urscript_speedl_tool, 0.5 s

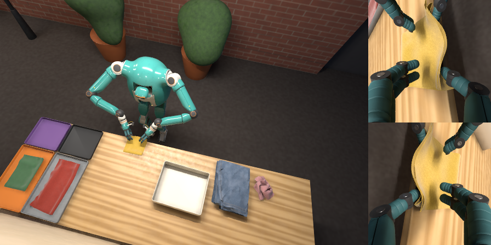R -382 1651 745, 37 69 -63, 0 -67 -74, 35, tips 0 -27 145, 12 26 146, -12 25 146. L -279 1651 723, -61 69 -40, 32 67 67, 35, tips 0 27 145, 12 -26 147, -12 -25 146. Base. Camera 2483, 5 87 48, 100 -5 0

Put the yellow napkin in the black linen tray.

speedl(in_tool([-0.001, -0.008, 0.000, 0.00, 0.00, 0.00]), a=5) # right
rq_move(220) # right
set_thumb([0.000, 0.016, 0.000]) # right
set_index([0.000, -0.012, 0.000]) # right
set_middle([0.000, -0.012, 0.000]) # right
speedl(in_tool([0.001, 0.009, 0.000, 0.00, 0.00, 0.00]), a=5) # left
rq_move(220) # left
set_thumb([0.000, -0.016, 0.000]) # left
set_index([0.000, 0.015, 0.000]) # left
set_middle([0.000, 0.012, 0.000]) # left
set_base([0.000, 0.000, 0.000])
